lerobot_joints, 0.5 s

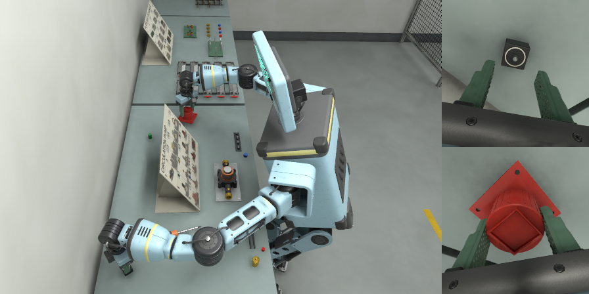R joints 114 31 -99 52 -85 82 -130, 654 -323 57, 0 0 -100, 50 87 0, 59. L joints 104 60 -79 57 85 -89 52, 552 573 65, -1 0 -100, -82 57 1, 50. Torso joints 429. Base. Camera 88 1047 1260, 18 -69 -70, -95 -30 4
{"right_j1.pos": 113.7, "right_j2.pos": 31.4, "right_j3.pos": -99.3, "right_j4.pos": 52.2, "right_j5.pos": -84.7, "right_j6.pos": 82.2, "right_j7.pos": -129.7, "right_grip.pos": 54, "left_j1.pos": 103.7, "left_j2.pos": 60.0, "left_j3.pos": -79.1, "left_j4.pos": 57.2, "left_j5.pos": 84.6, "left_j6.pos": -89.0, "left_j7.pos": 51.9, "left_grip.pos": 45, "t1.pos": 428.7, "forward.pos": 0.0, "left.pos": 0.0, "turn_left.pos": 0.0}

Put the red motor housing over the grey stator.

{"right_j1.pos": 121.4, "right_j2.pos": 37.8, "right_j3.pos": -97.5, "right_j4.pos": 78.3, "right_j5.pos": -83.7, "right_j6.pos": 88.2, "right_j7.pos": -114.6, "right_grip.pos": 45, "left_j1.pos": 103.6, "left_j2.pos": 60.0, "left_j3.pos": -79.1, "left_j4.pos": 57.2, "left_j5.pos": 84.6, "left_j6.pos": -88.9, "left_j7.pos": 51.8, "left_grip.pos": 45, "t1.pos": 428.9, "forward.pos": -0.1, "left.pos": 0.0, "turn_left.pos": 0.0}
